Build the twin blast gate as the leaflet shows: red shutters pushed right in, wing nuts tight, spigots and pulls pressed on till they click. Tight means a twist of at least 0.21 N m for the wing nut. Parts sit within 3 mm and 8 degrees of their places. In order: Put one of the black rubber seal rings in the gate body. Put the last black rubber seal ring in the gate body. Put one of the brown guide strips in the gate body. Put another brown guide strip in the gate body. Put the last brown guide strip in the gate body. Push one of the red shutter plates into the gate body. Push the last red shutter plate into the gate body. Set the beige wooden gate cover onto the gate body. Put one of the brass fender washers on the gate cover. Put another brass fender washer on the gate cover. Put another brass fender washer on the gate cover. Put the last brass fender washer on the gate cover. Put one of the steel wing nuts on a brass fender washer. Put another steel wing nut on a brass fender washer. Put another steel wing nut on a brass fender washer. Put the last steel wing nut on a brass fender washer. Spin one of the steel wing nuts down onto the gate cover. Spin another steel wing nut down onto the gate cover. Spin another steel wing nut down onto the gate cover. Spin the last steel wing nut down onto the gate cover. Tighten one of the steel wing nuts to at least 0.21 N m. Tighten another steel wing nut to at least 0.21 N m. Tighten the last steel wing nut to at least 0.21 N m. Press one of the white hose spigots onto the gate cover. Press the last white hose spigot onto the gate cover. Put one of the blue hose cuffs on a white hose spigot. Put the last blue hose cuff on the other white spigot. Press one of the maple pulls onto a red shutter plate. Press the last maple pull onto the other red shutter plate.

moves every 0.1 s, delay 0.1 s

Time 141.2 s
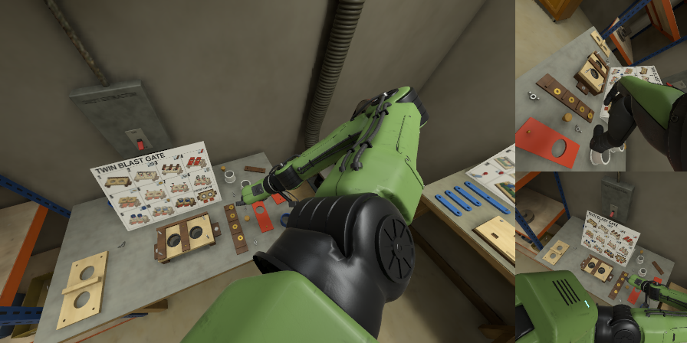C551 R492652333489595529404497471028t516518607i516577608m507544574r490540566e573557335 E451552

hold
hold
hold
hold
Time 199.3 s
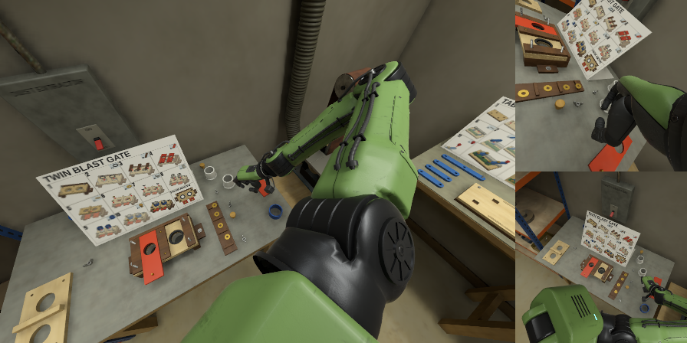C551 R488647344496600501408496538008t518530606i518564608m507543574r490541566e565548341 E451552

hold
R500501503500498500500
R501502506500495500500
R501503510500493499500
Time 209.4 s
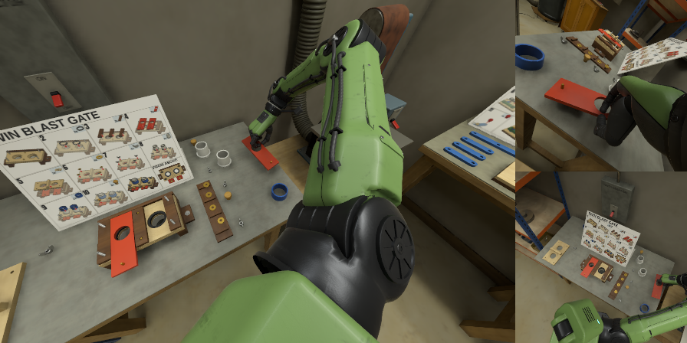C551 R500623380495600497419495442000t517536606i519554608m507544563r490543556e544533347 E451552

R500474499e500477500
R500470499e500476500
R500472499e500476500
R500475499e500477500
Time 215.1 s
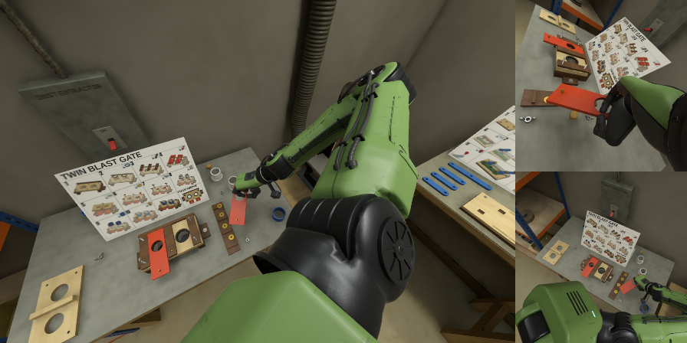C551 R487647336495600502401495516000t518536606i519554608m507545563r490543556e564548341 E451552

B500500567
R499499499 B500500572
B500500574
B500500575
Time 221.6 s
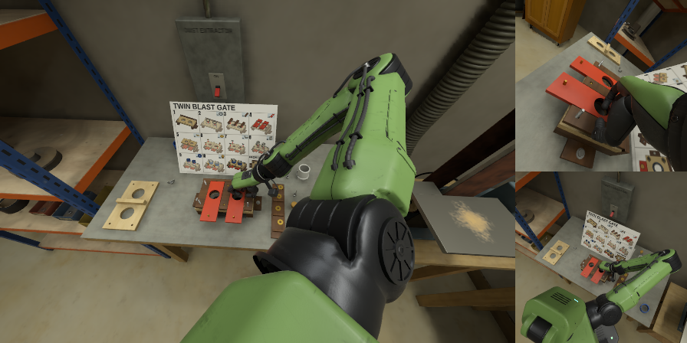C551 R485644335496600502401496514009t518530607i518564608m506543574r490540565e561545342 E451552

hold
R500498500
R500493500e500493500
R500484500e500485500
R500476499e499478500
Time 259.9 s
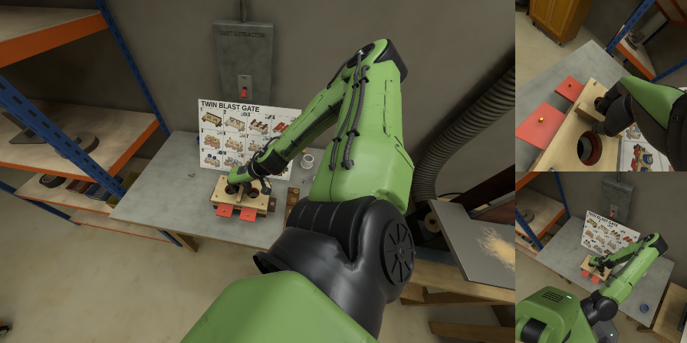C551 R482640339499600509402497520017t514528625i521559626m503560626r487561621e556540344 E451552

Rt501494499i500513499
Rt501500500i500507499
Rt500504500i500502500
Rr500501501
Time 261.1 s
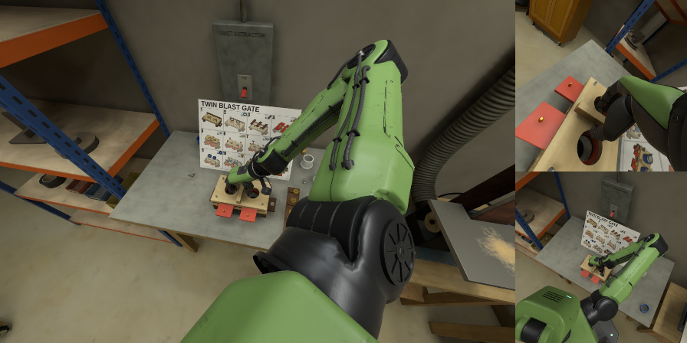C551 R482640339499600509402497520040t515519624i521574625m503574626r487575622e557540344 E451552

R500473499e499476500
R501472500e499475500
R501473500e499477500
R502477500e501479500
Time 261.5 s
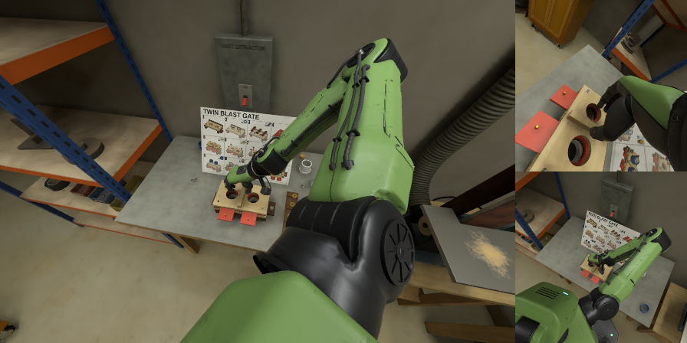C551 R482639338499600509402497520040t515519624i521574625m503574626r487575622e556538344 E451552

R502485501e502484499
hold
hold
hold
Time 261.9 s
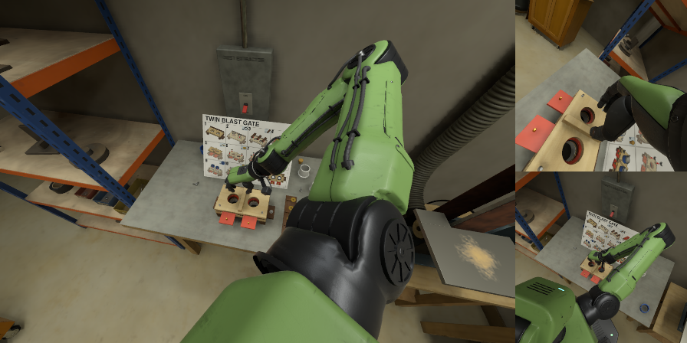C551 R482640339499600509402497520040t515519624i521574625m503574626r487575622e557540344 E451552

hold
R500499499
R500498499
R500493499e500493500
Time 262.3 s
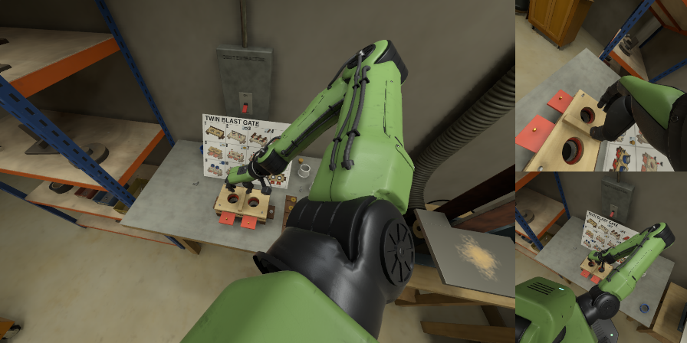C551 R482640339499600509402497520040t515519624i521574625m503574626r487575622e557540344 E451552

R500484500e500485500
R500477500e500478500
R500474500e500476500
R500475500e500477500
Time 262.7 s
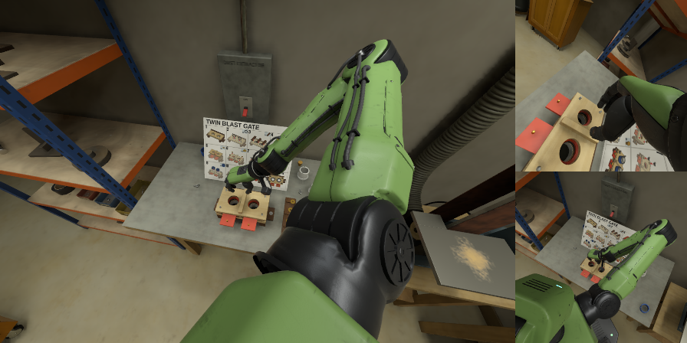C551 R482640338499600509402497520040t515519624i521574625m503574626r487575622e557540344 E451552

R501479500e501479500
R501487500e501487500
hold
hold
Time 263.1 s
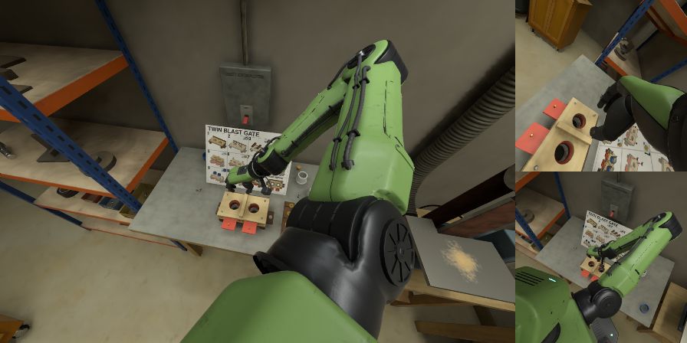C551 R482640339499600509402497520040t515519624i521574625m503574626r487575622e557540344 E451552

hold
hold
hold
Rt500497501i500504501m501497498r500499499
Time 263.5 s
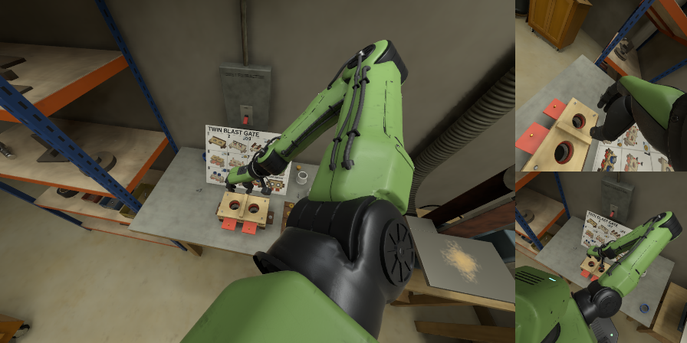C551 R482640339499600509402497520040t515519624i521574625m503574626r487575622e557540344 E451552

Rt500489502i498514502m501483488r501489496
Rt500478501i496522501m502474472r502473480
Rt500475498i495522498m502474458r502468460
Rt500480496i496517496m502487463r501479454
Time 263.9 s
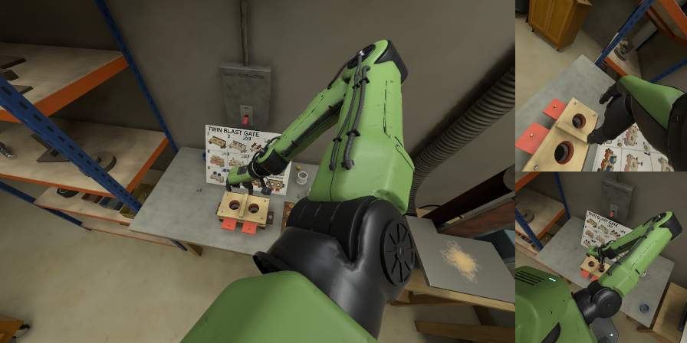C551 R482640338499600509402497520054t515503626i518593627m504552606r489555610e557540344 E451552

Rm502496478r500492467
Rm500499492r501499484
Rt500498500m500499497r501499494
Ri500501500r501500497
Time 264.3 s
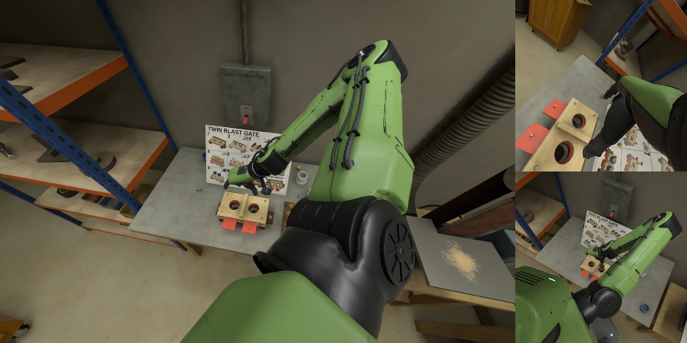C551 R482640339499600509402497520071t515488623i515605624m507543576r490540568e557540344 E451552

hold
hold
hold
R505505500t500503501i500492502
R510511499499500500500t500511501i500483500
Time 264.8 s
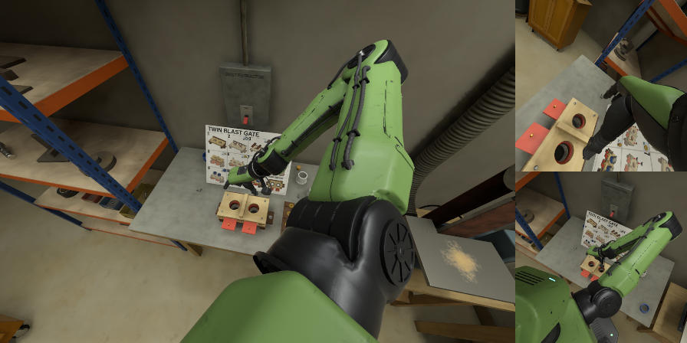C551 R482640339499600509402497520071t515488623i515606624m506543575r490540566e557540344 E451552

R516518499t500511501i500484498
R521523500499501500500t500512500i500488492
R525527499498502500500t500509496i501488483
R527529497t500511490i501489486
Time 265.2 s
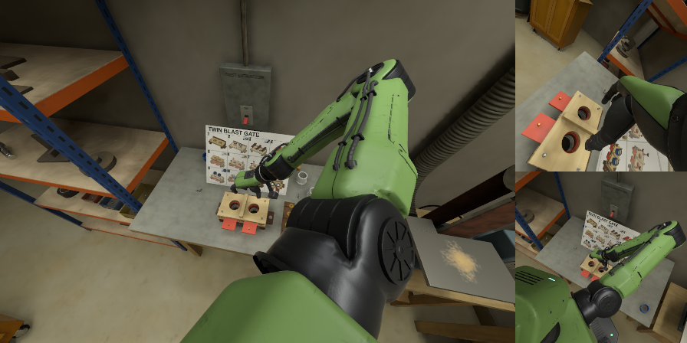C551 R489647338499600507402497521050t515500624i516587622m506543575r490540566e565549340 E451552

R528529495499502499500t501512483i501490491
R528528493499502499500t501510486i501492498
R529527490498502499500t500511491
R521519491t499501499i500499499
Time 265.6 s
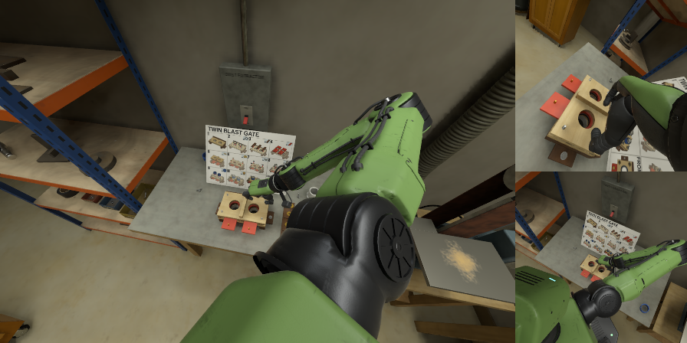C551 R501659336499600505403498524029t517515610i517573608m506543575r490540566e577560332 E451552

R509507496t500504498i500495498m500500498r500500498
R501500500500500499500t501503499i500499500m500501500r500499500
Rt501505499
R499500500m500500501r500500501
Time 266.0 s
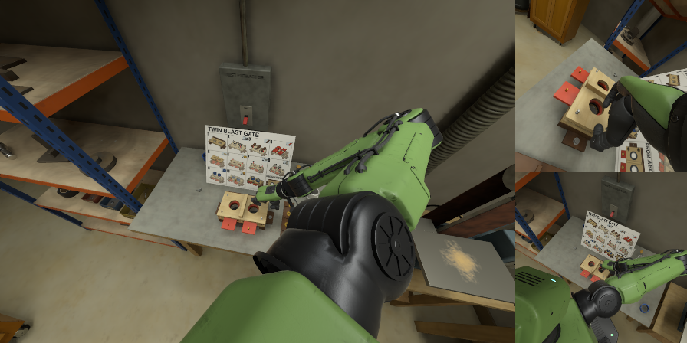C551 R506664334500600504403499524020t516520606i517568607m506543574r490540565e582564327 E451552

R501501499t500501500i500499500
R504503498t500501500i500501500
R507506496500499500500
R511510493499498499500i500501500
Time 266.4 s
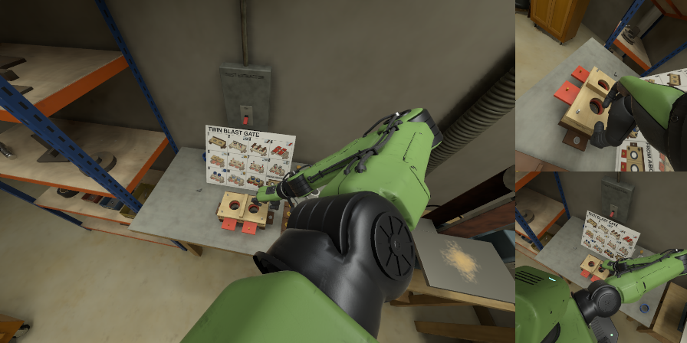C551 R507665334500600504403499524018t517523606i517569608m506543575r490540566e582565327 E451552

R514512490499498499500
R517514488499497499500
R520515487499497500500
R521515487499499500500
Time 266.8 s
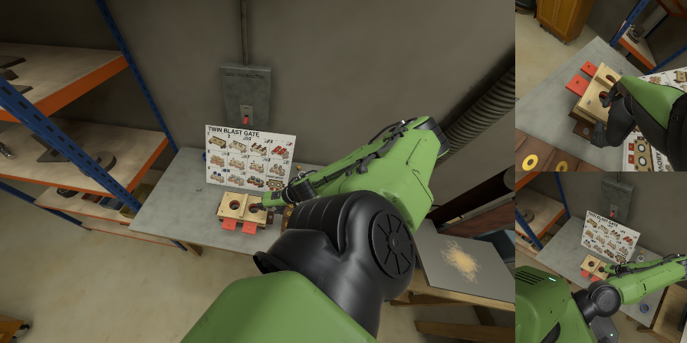C551 R513670330501600503402501521018t517524606i517570608m506543575r490540566e586567322 E451552

R520514486499501500500
R519514485499503501500
R517515484499504502500
R517516483500505502500
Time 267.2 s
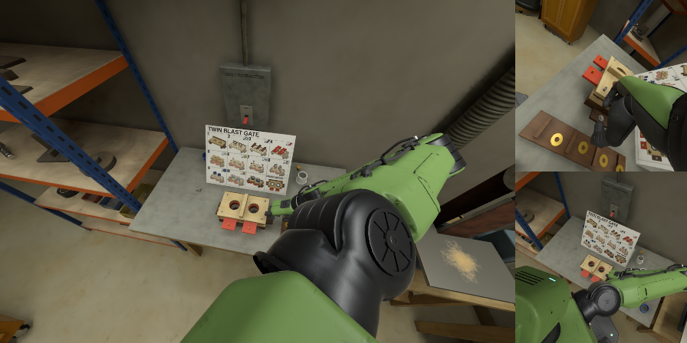C551 R521676324500600501402500522018t517524606i517570608m506543575r490540566e592572313 E451552

R516516482500506502500
R515514483500506502500
R514513484500505501500
R511510487500503500500
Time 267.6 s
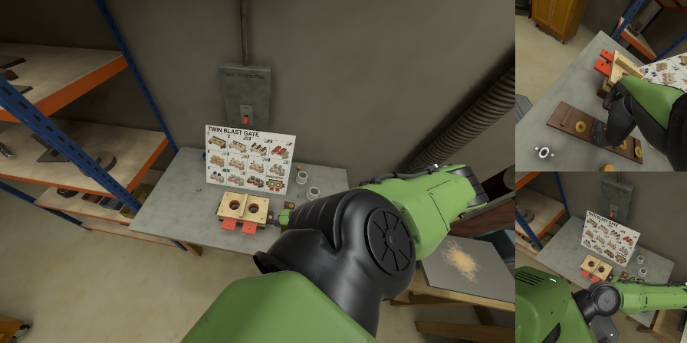C551 R528683317497600501405497530018t517524606i517570608m506543575r490540566e597579298 E451552

R507507491500502500500
R503504496
hold
hold
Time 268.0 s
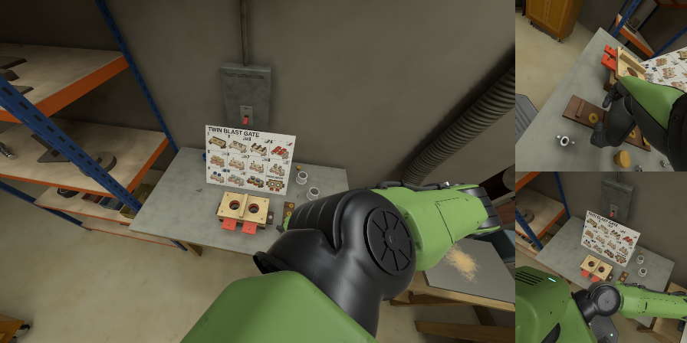C551 R532687313497600502406496533018t517524606i517570608m506543575r490540566e599582290 E451552

R498498498499500500500
R497497496498500499500
hold
hold
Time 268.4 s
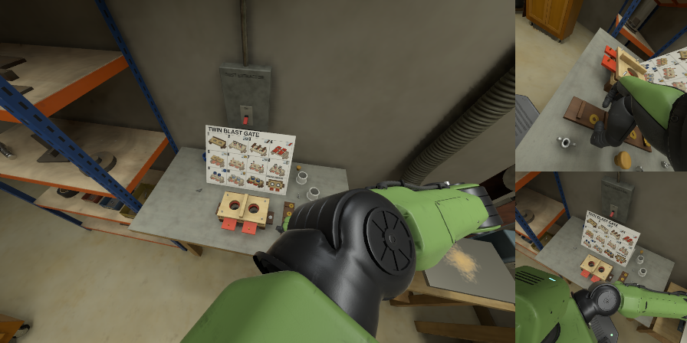C551 R531686312497600501406497533018t517524606i517570608m506543575r490540566e599581291 E451552

R500499500
hold
hold
R500502500
R500508500e500508498
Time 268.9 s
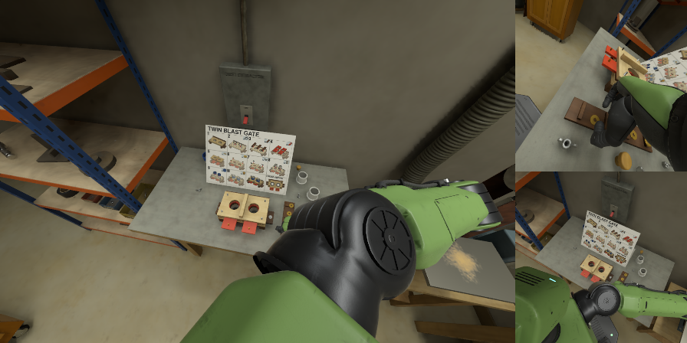C551 R531685312498600500406498533018t517524606i517570608m506543575r490540566e599581292 E451552

R500515500e500516498
R499518500e500519499
R499514500e500515500
hold
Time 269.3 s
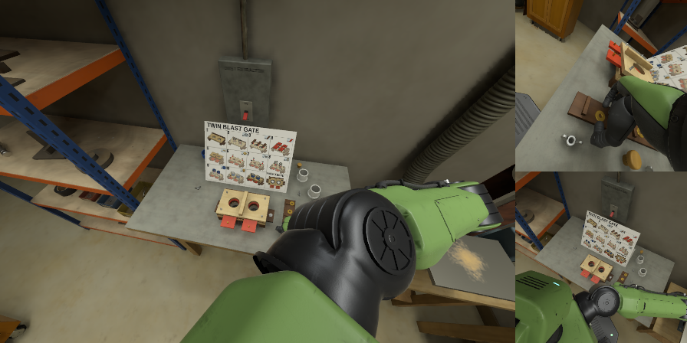C551 R531685312498600500406498533018t517524606i517570608m506543575r490540566e599580291 E451552

hold
hold
hold
hold
R500501500
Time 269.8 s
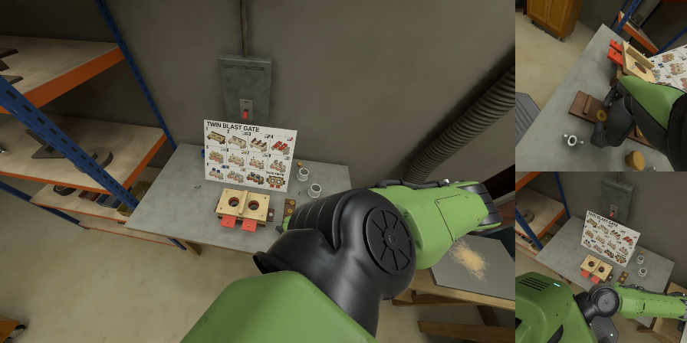C551 R531685312498600500406498533018t517524607i517570607m506543575r490540566e599581292 E451552

R500502500
hold
hold
hold
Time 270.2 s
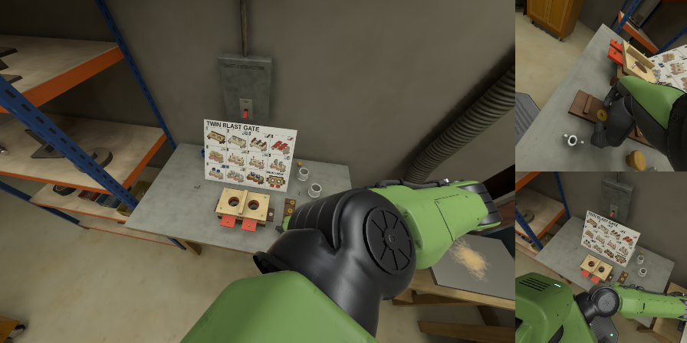C551 R531685312497600500406498533018t517524607i517569607m506543575r490540566e599581292 E451552

Ri500496501
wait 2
Ri500496501
Ri500496501
Ri500496501
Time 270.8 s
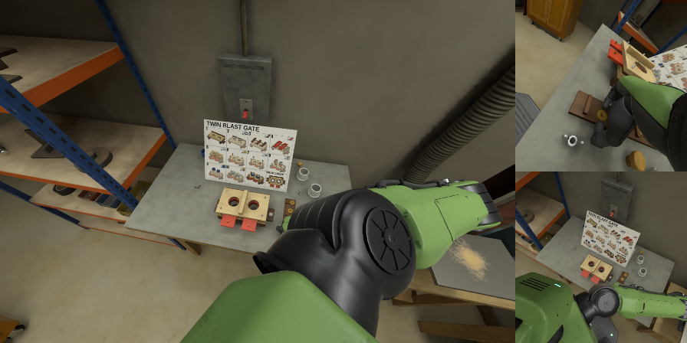C551 R531685312497600500406497533016t516523607i517566607m506543574r490540566e599581292 E451552

Ri500496501
Ri500496501
Ri500496501
Ri500496501
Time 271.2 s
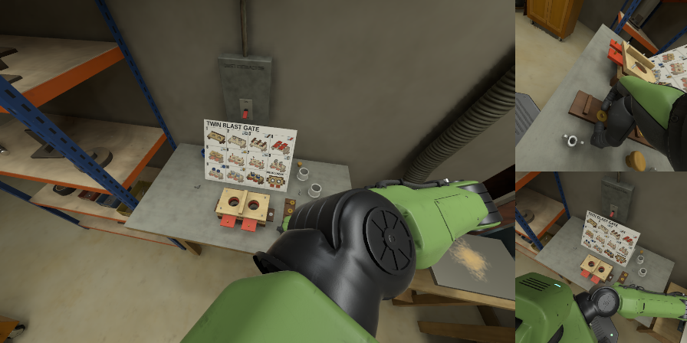C551 R531685312497600500406497533014t516523607i518561607m506543574r490540566e599581292 E451552

Ri500496501
Ri500496501
Ri500496501
R501499500i500500501
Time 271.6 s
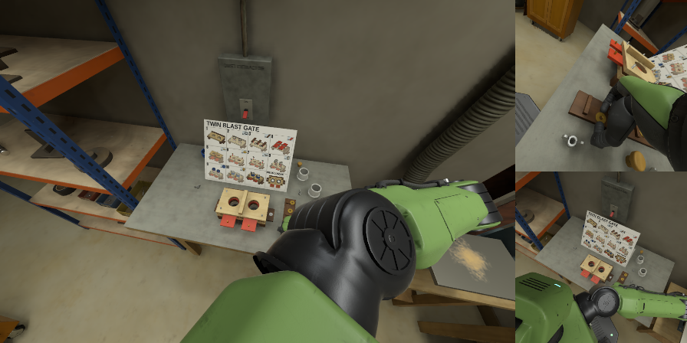C551 R531685312497600500406497533012t516523607i519556607m506543574r490540566e599581292 E451552

R501494500t501504498i500499499m500500499r500500499e500494498
R501488500t501505498i501498498m500500497r500500497e500488498
R500486500t501505499i501497498e500486498
R500491499t500503500i500497499m500500497r500500497e500491499
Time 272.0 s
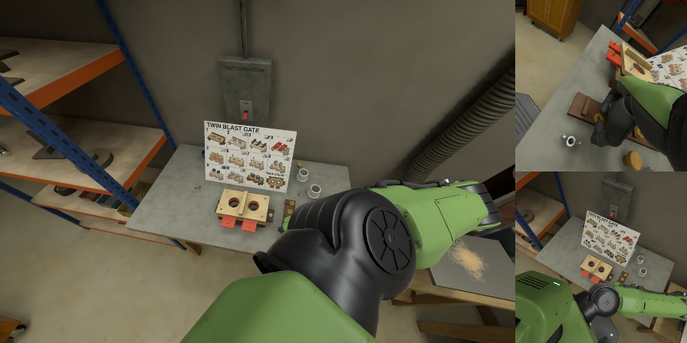C551 R531685312498600500406498533008t517526605i519555607m506543573r490540565e599581291 E451552

Rt500503501i500497501m500500502r500500502e500497499
R500500500t500504501i500498502
Rt500504501
Rt500505500
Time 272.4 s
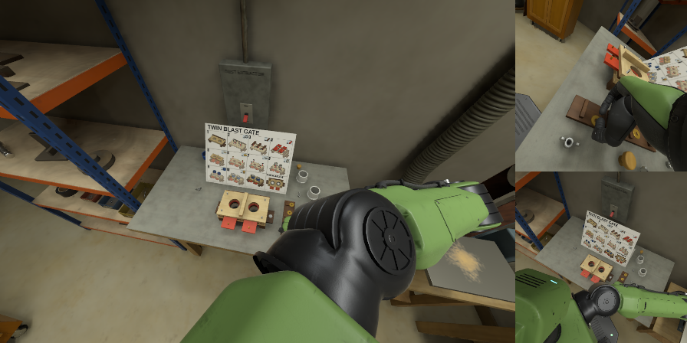C551 R531685312498600500406498533003t517530606i519552607m506543572r490540564e599581292 E451552

Ri499504500
Rt500495501i498515500
Rt500491500i498516499
R500500501500500499500t499490501i498514500
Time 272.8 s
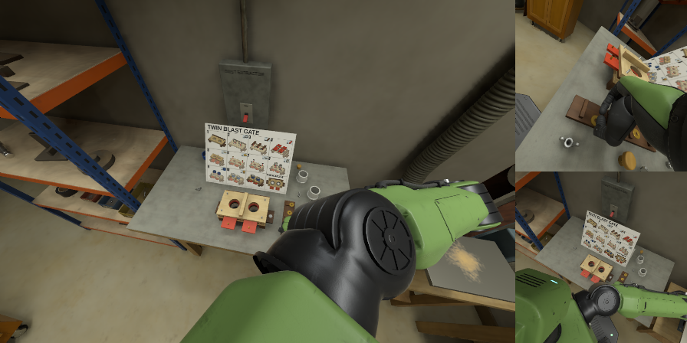C551 R531685312498600500406498533001t517534607i519556608m506543574r490540566e599581292 E451552

R500499501
R500499500500500499500t500497499
R501499500500501499500t500499499
R501500500500501499500
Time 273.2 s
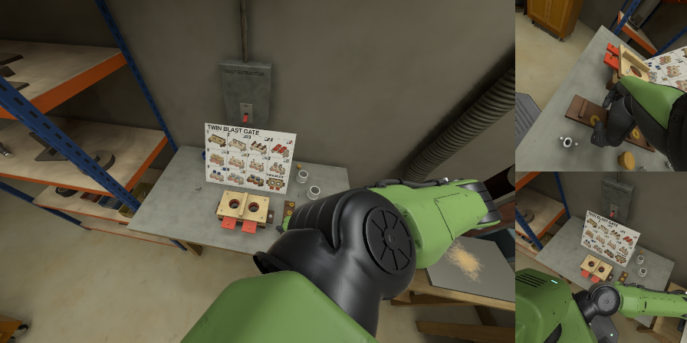C551 R531685312499600500406499533017t517524607i517570608m506543574r490540566e599581292 E451552

hold
hold
hold
R499503500e500502503
R499509500e500508503
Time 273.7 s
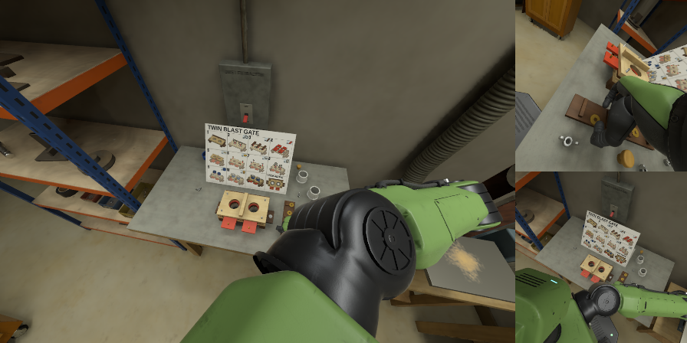C551 R531686312500600500406499534018t517524606i517570608m506543574r490540566e599581292 E451552

R500513500e500513502
R500511500e500511501
Re500505501
hold
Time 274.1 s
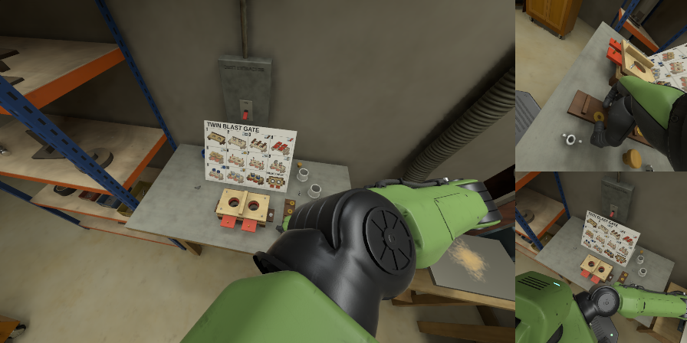C551 R531685312500600500406500534018t517524606i517570608m506543574r490540566e599581292 E451552

hold
hold
hold
R500501500
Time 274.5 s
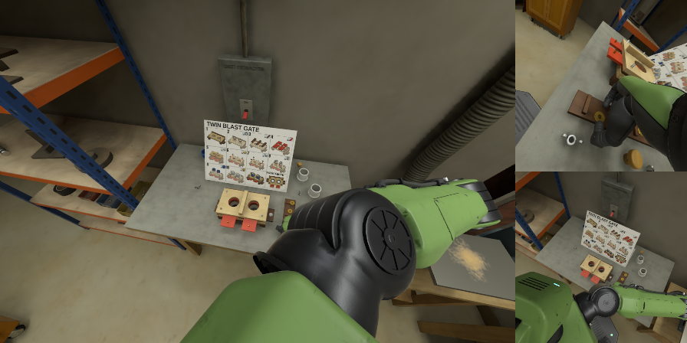C551 R531685312500600500406500534018t517524606i517570608m506543574r490540566e599581292 E451552

hold
hold
hold
Rt501505500i501495500
hold
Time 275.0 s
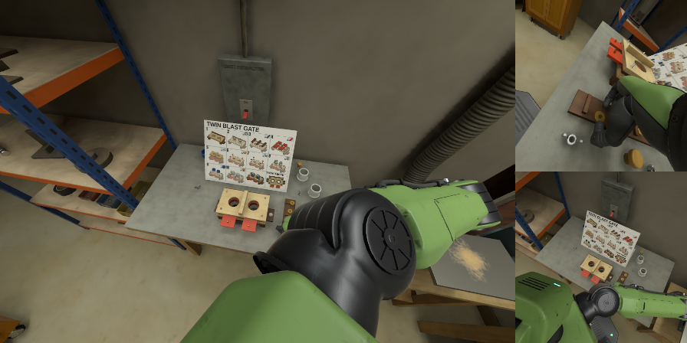C551 R531685312500600500406499534018t517524606i517570608m506543574r490540566e599581292 E451552

Ri501495500
Rt500502500i500497500
hold
hold
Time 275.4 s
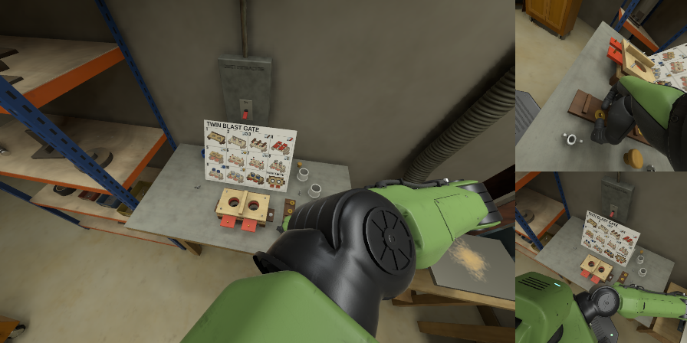C551 R531685312500600500406499534010t518529606i518565608m506543574r490540566e599581292 E451552

Rt500500499i501497499m500500499r500500499
Rt500501500i500500499m500500501r500500501
Rt500501500i500498499m500501500r500500499
Ri500501500m500500501r500500501
hold
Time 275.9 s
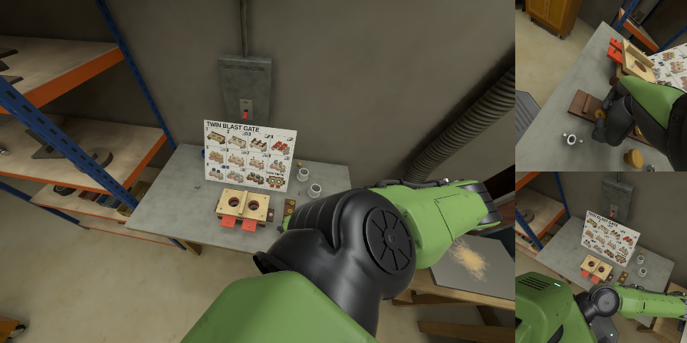C551 R531685312500600500406499534008t518530606i518562607m506544574r490540565e599581292 E451552

hold
Rt500505500i500496500
hold
Ri500496500
Rt500501499i500498499m500500499r500500499
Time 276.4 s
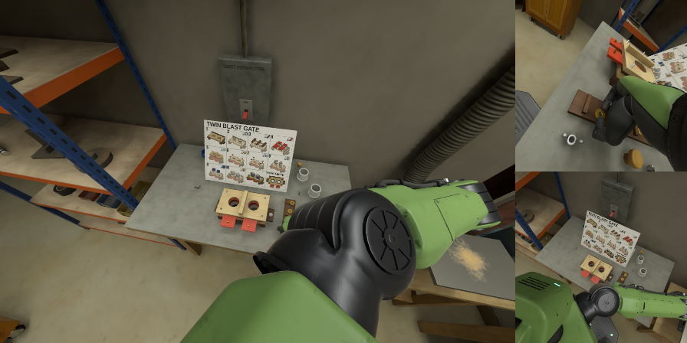C551 R531685312500600500406499534006t517532607i518562608m506543574r490540566e599581292 E451552

Rt501503497i501496497m500500497r500500497
hold
Rt501505498i501496498m500500497r500500497
Rt500505498m500500497r500500497
Rm500500497r500500497
